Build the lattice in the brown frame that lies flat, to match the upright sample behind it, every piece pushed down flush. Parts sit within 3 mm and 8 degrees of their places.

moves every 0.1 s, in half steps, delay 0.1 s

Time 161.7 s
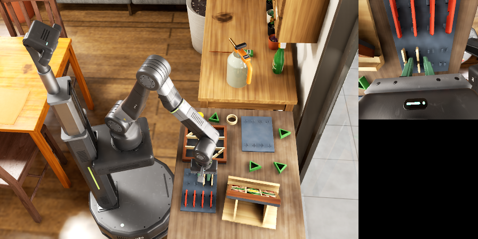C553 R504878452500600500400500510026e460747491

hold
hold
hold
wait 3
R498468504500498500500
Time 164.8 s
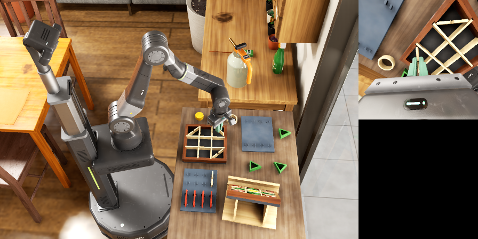C553 R524870512499600500424500435005e461745521

R497506503
R497508500
R497510500
R497514500
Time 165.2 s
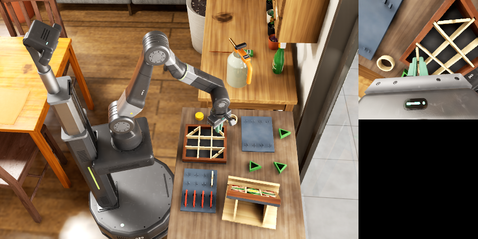C553 R524872512499600500424500435005e462745521

R497518500
R499522499
R499522499
R499514499
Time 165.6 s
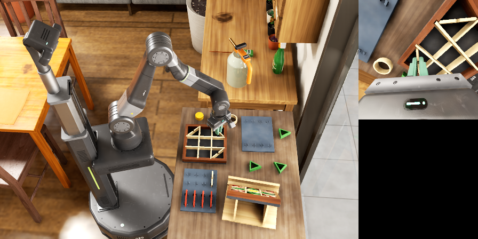C553 R524877512499600500424500435005e465747521

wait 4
R497506500500500500514
R497506500500500500512
hold
hold
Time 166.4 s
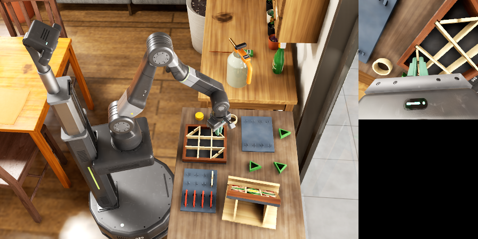C553 R524877512500600501424500435005e465747521

hold
hold
hold
hold
R497472497499502499500
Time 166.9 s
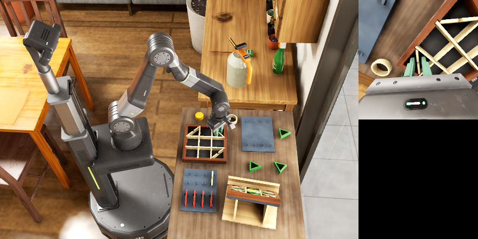C553 R523878512499600501424500435017e466747521

R497448489499506499509
R490448457500516500500
R483468425500528500500
R482484409501534499500
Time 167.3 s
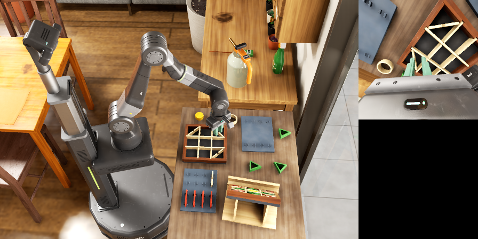C553 R522869506500600500418500442019e460744519

R482492409502534496500
R483498411503534492500
R482500412503532489500
R481500413505532487500
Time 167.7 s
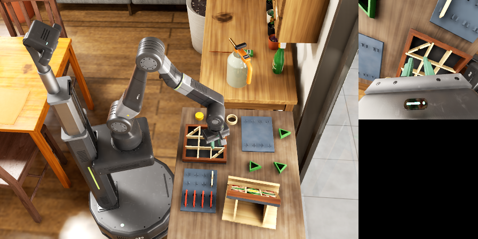C553 R519868484506600502406506468026e456742508

R479498415502532487500
R481496413500534489500
R483498413500534492500
R485502415500532494500
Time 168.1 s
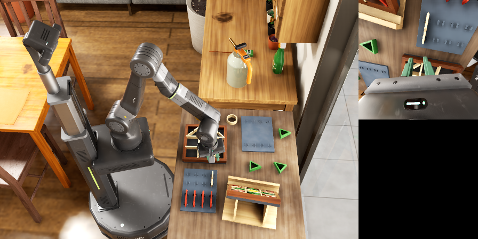C553 R515868467514599502402514489026e454742502

R485506423499530499500
R487510443497522500500
R492512466499512499500
R495508486500506500500
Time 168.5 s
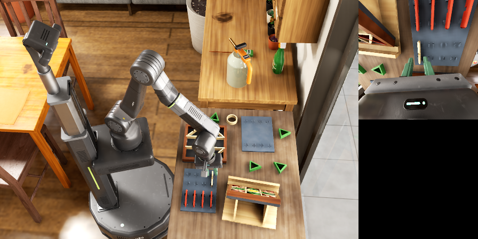C553 R513870451516599499402516509026e455744494

R497504497
R500500503
hold
hold
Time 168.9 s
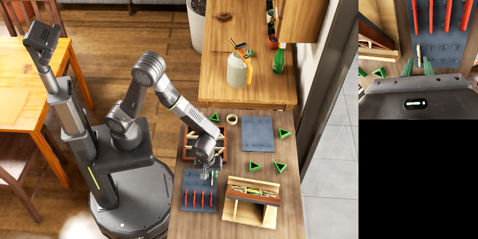C553 R513871451515599499402515510026e456744493

hold
R497512500
R497526500
R499530501
R500524503499500499474
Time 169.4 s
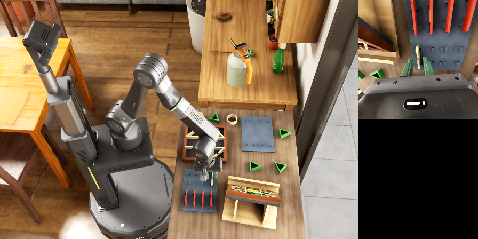C553 R512875451515599499402515510026e459746492

R500516503
R499510501
hold
hold
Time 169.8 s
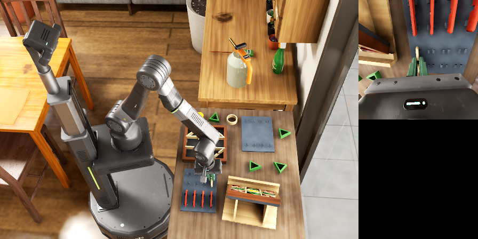C553 R513878451516599499402516510005e460747491

hold
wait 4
R496470504500498500500
R491442511500494500500
R478444529500482500500
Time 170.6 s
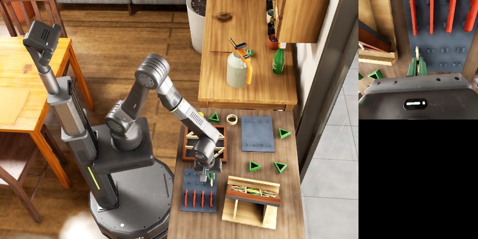C553 R512872452516599499402516508005e456744493

R468466547500468500500
R465484556500462503500
R463492557500462506500
R463496557498462510500
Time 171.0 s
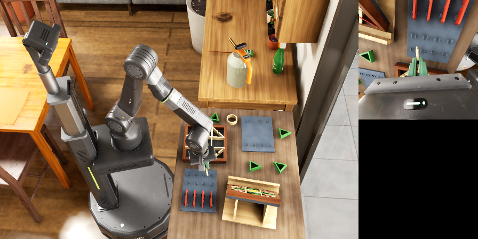C553 R505867463514599503403514482005e448740500

R463496557497464511500
R466498557497464511500
R465498556497464511500
R465498556496464510500
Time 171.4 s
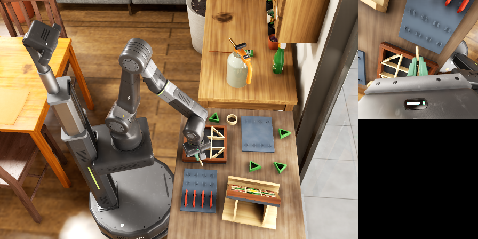C553 R497867475505600502410505456005e443738505

R468500556496464510500
R472504546497470506500
R478508532500478503500
R487510518500488500500
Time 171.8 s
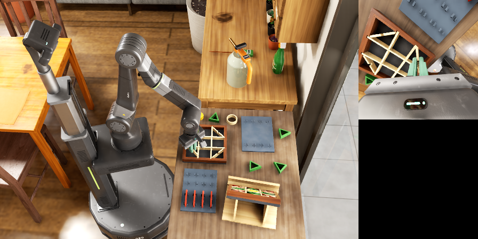C553 R491868484500600500422500437005e440736510

R497512506500496500500
R499512501
R501508501
hold
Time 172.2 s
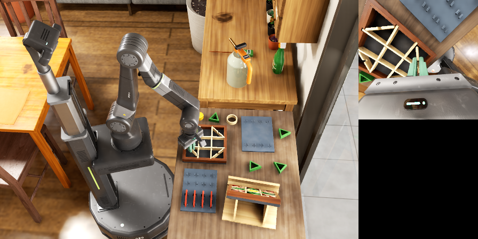C553 R491870485500600500424500436005e441737510

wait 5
R499502499
R499506499
R497508500
R499510501
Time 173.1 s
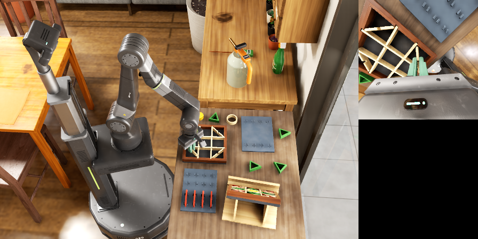C553 R491871485500600500423500436005e443737509

R499516501
R500520500
R499524501
R499522501
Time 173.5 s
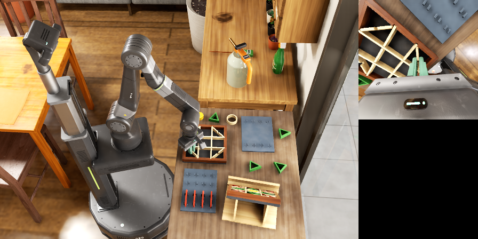C553 R491874485500600500423500436005e446738509

R499514499
hold
hold
hold
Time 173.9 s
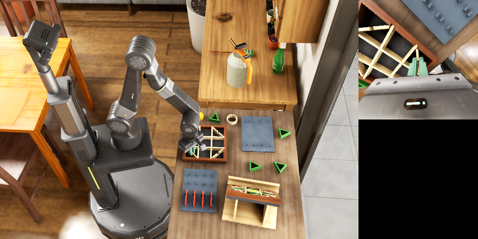C553 R491877485500600501423500436005e449739508

hold
R499504501500500500514
R499504501500500500512
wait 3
R499498499
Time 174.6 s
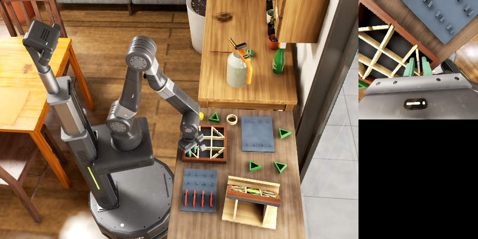C553 R491877485500600501423500436018e449740508

hold
hold
hold
R499470493500504500500
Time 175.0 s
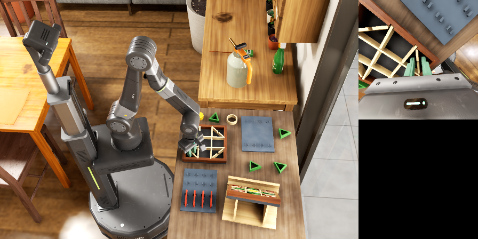C553 R491877485500600501423500436017e449739508

R498444480500510500509
R491450450500522500500
R486472422499532501500
R486488405499538501500
